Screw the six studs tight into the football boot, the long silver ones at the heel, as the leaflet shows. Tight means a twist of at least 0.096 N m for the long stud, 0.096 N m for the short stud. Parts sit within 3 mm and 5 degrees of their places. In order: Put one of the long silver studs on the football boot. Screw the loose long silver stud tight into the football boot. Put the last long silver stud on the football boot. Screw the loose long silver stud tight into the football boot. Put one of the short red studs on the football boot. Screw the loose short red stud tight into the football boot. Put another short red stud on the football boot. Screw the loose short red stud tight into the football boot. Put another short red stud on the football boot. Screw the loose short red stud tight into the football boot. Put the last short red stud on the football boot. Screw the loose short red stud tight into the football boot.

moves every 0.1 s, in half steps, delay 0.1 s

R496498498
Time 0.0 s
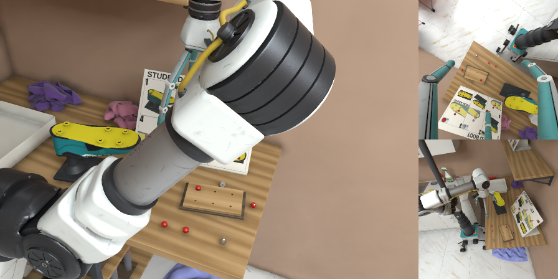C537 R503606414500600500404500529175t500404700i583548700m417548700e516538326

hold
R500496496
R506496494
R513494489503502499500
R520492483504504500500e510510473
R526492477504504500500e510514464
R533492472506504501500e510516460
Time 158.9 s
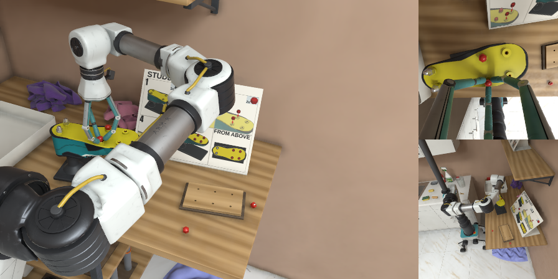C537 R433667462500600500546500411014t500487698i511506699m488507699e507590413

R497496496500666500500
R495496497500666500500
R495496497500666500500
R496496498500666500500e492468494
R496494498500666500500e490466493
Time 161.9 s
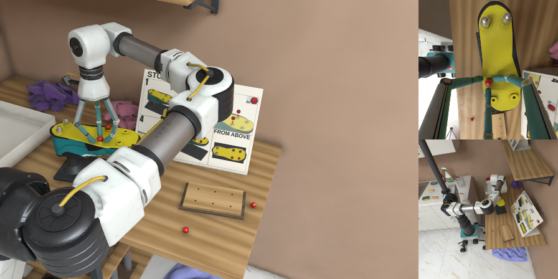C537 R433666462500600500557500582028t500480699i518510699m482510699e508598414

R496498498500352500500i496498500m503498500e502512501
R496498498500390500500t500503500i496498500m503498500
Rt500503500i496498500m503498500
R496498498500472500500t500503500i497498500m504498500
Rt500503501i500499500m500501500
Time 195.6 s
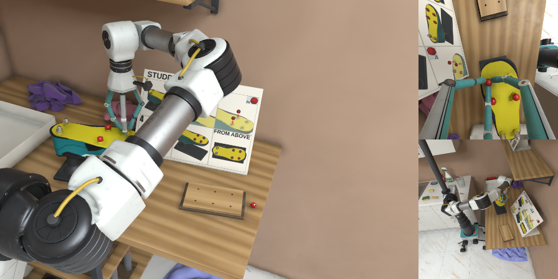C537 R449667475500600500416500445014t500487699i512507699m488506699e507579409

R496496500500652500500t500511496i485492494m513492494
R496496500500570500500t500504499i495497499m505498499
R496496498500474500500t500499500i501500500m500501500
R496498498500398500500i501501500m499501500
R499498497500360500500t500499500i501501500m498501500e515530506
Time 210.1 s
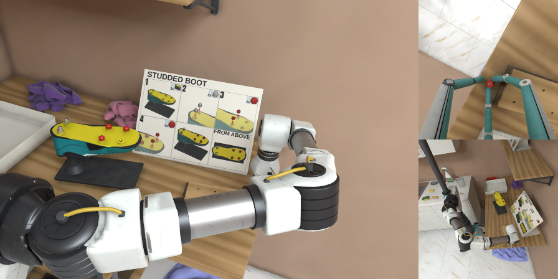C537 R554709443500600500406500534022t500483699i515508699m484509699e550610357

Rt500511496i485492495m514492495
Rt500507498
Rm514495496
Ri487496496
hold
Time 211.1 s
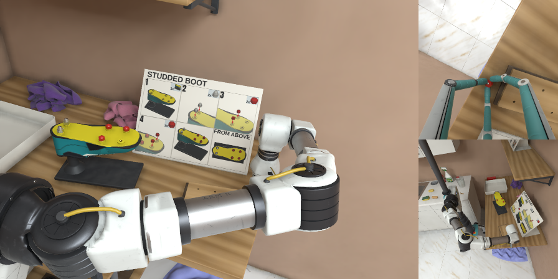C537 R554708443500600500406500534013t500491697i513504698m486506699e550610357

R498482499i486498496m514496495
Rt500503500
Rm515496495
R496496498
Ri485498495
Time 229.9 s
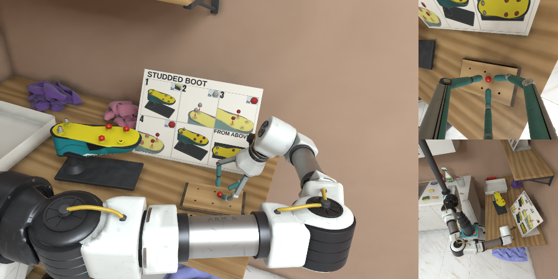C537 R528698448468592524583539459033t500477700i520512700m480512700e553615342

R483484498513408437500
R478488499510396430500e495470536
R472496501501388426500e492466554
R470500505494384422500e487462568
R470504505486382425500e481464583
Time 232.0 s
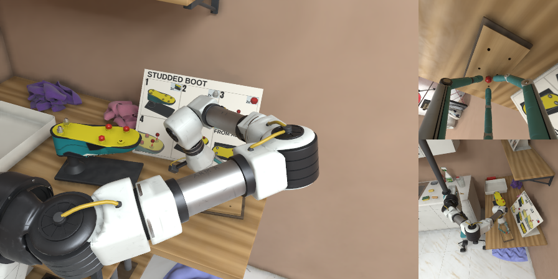C537 R524702449542590513517478596026t500480699i516509699m483510699e544602374

R504514500t500500501i499500501m500500501
Rt500505500i496498500m504498500
R500502500
Rt500505500i496497500m504498500
Rt500504500i496498500m504498500
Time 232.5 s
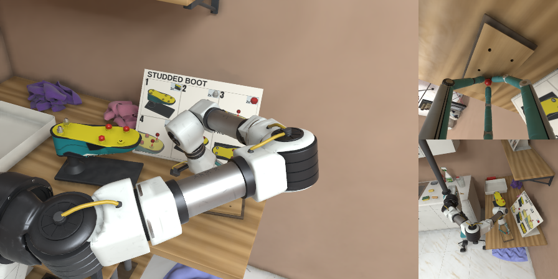C537 R525704449541590513516478596019t500484699i514508699m486508699e544604374

Rt500501500i499499500m501499500
Rt500506498i492495497m508495497
Rt500512495i484490493m516491493
Rt500515494i480488491m520489491
Rt500509497i487492495m513493495
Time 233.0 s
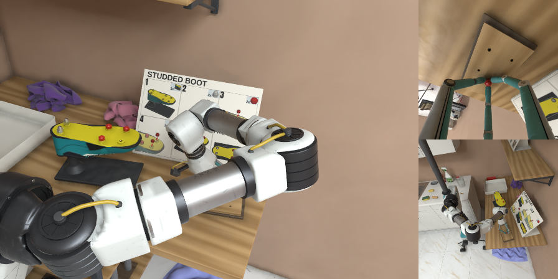C537 R525704449541590513516478596014t500487698i512507699m488507699e544604374

hold
R498494499
R498490499
R498482499
R496476500
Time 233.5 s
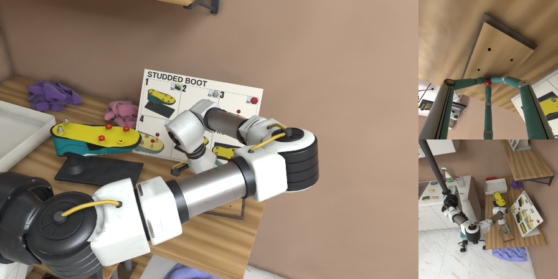C537 R526704449541590513516478596015t500487698i512507699m488507699e544603373

R496472500
R496470498
R496476498
hold
hold
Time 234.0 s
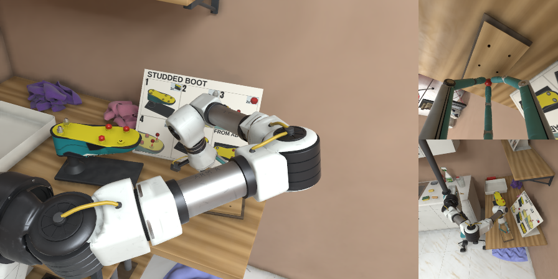C537 R525699449541590514516478596015t500487698i512507699m488507699e544602372

hold
hold
R488472498496496503500e500486496
R474448498494492506500e498478495
R452420502491488509500e494466499
R427406505489484512500e488464510
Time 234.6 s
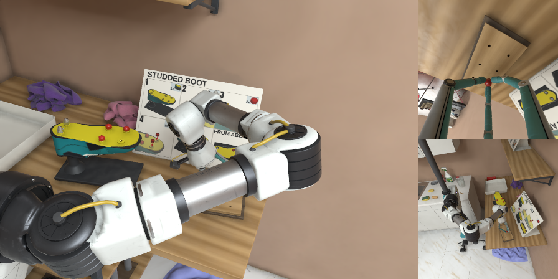C537 R523695449540591513515480597015t500487698i512507699m488507699e544599372

R400400513485480515500i486491494e479460527
R381398520483476518500e469456542
R360398525483472520500
R347398532483472523500
R339404535485470524500
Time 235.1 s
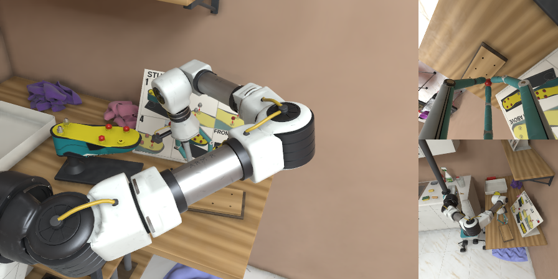C537 R505678451529595509503489599015t500487698i512507699m488507699e539592378

R337410538485470524500
R337422538488470523500m513494495e434476578
R339434535488472523500t500508498e430478576
R347450532491474522500
R357468531491476520500i486492494
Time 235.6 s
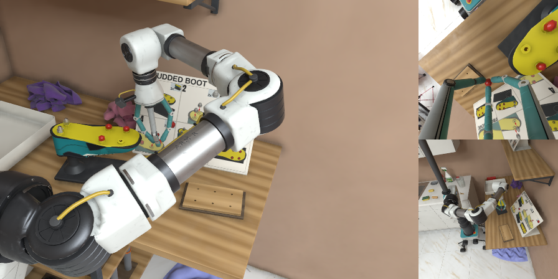C537 R470661459511599503483499598015t500486699i512507699m488507699e524584397

R383498524494478520500
R411520518496482516500
R447524510t500509497
R473516504
R488506501
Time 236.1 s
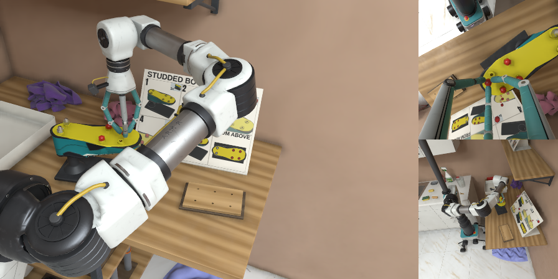C537 R450661463501600500471500596015t500486699i512507699m488507699e517587405

hold
hold
hold
R496500498500498500500
R494502494500494500500
R492506494500488500500
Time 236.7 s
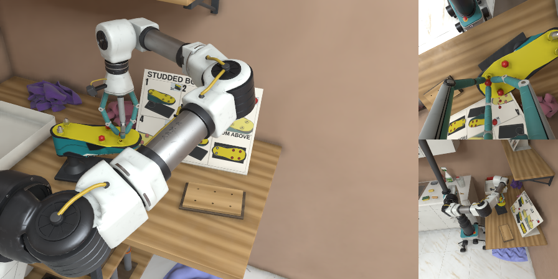C537 R449662463500600500470500595015t500486699i512507699m488507699e516588405

R491508491500486500500
R490510493500486500500
R492510494
R493510496
R494510499
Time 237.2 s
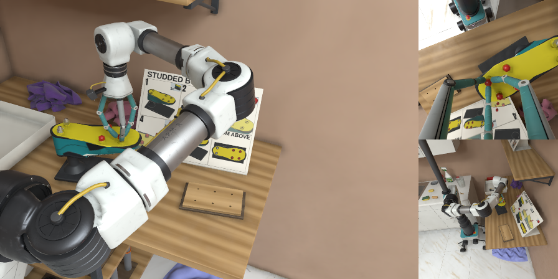C537 R448664462500600500463500593015t500486699i512507699m488507699e517589405

R496510500
R496510500
R496508498i486493495m513492495
hold
R496498498t500509497i484493494m515490494
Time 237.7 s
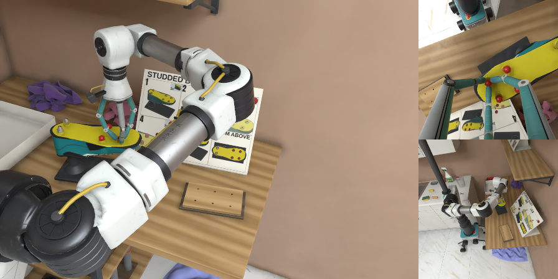C537 R448666462500600500462500592015t500487698i512506699m488508699e516590406

hold
Ri484494494
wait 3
R496498498500550500500t500507498i486495495m513491495
R496498498500600500500
R496498498500642500500e495482497
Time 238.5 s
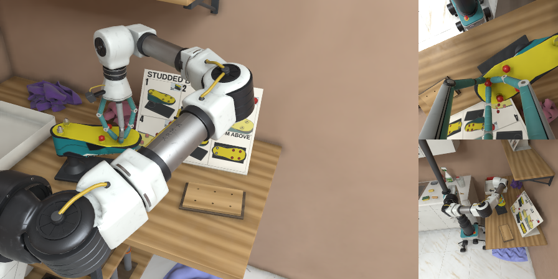C537 R448666462500600500472500596015t500487698i511506699m487508699e516590406

R496498498500658500500e497476494
R496498498500664500500t500509497i483494494m516489494e494474494
R496498498500666500500t500511496i481493492m518488492e495474493
R496498498500666500500t500512496i479492492m520487491e495474493
R496498498500666500500i479491491e495474493
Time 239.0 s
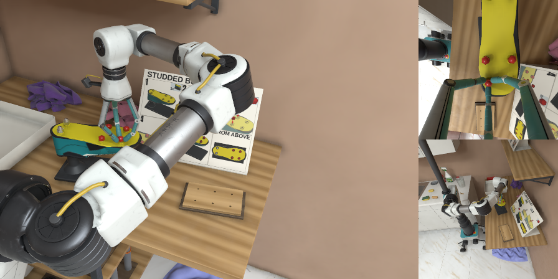C537 R447666463500600500578500563014t500488698i511507699m488508699e515584405

R497498496500666500500e493472492
R497498496500666500500e493472492
R497498496500666500500e490470493
R497498496500666500500e489468492
R496498495500666500500e486468493
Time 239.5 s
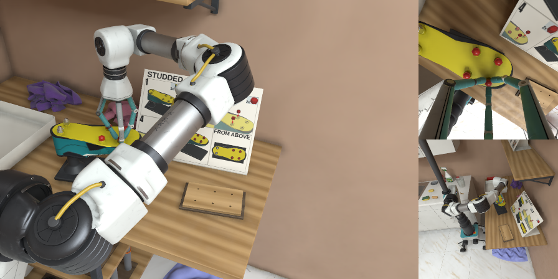C537 R448666463500600500591500458014t500487698i512507699m488508699e512578404

R495498497500666500500e486466493
R496498495500666500500e484466492
R496498495500666500500i478493491m518486492e482464491
R496498495500666500500e480462491
R495498497500666500500e476460490
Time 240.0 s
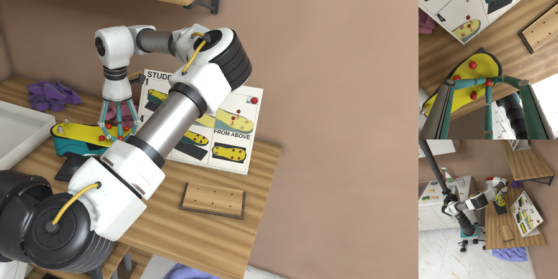C537 R448666463500600500501500400014t500487698i512506698m488507699e509571402

R495498497500666500500e485476494
R495498497500666500500e488484496
R494498499500666500500e500500500
R494498499500666500500e499500502
R494498499500666500500i479494492m519488492e504506502
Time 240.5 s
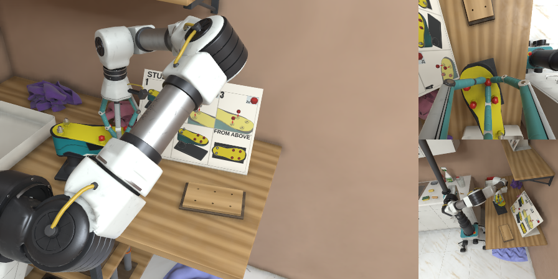C537 R448666463500600500416500446014t500486698i511506698m488506699e506566401

R496498500500650500500t500510497i484496494m514491494
R496498500500568500500t500503499i495498498m505497498
R496498500500470500500t500499500i501500500m499500500
R496498500500392500500t500499500i501501500m499500500
R498500499500354500500t500499500i501501500m499501500
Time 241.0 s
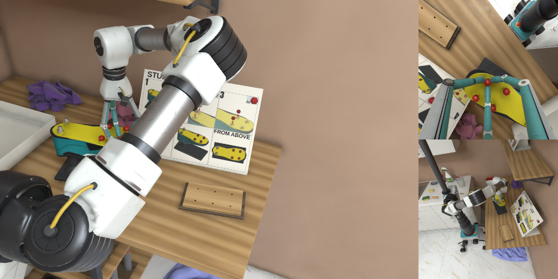C537 R448666463500600500401500487018t500484699i513507698m486506699e507568401

R498500499500340500500t500499500i502501500m499502500e527546510
R498500499500336500500t500498500i503501500m498502500e525542509
R498498499500334500500i502501500e520540509
R498498499500334500500t500498500i502501500m498501500
R496498498500334500500t500498500i502502500m498501500
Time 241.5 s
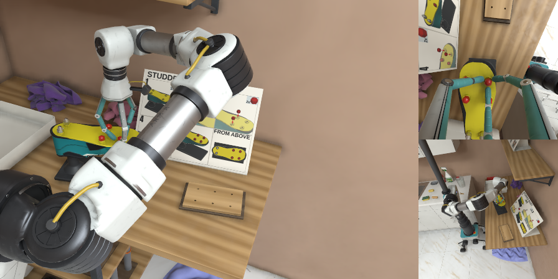C537 R448666463500600500456500410024t500482699i515508699m484509699e511575403

R498498499500334500500i502502501
R498498499500334500500t500499501m499501501e515536506
R496498498500334500500e513532505
R496498498502334501500e511530506
R496498498500334500500e511530506
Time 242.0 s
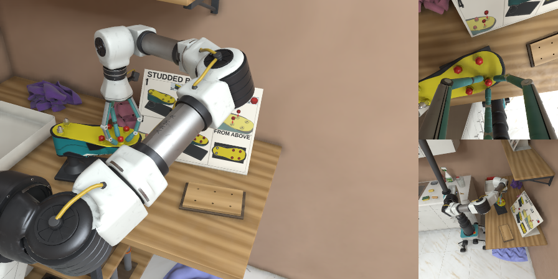C537 R448666463500600499570500428029t500479700i518511700m482510700e514583405

R496498498502334501500
R498498499500334500500
R498498499500334500500
R498498499500334500500e509530505
R498498499502334501500e508524502
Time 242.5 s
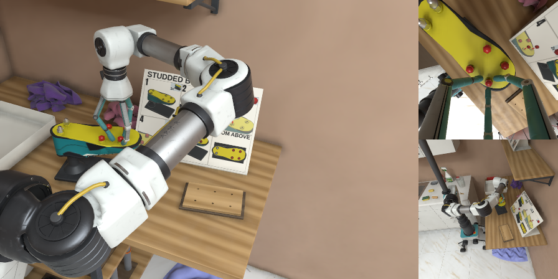C537 R448666463500600500598500521029t500479700i518511700m482510700e516588406

R498498499500334500500e508520502
R496496498500334500500
R496498498500334500500t500504500i498498500m503498500
R496498498500334500500t500506500i496497500m505497500
R498498499500342500500t500506500i496497500m505497500
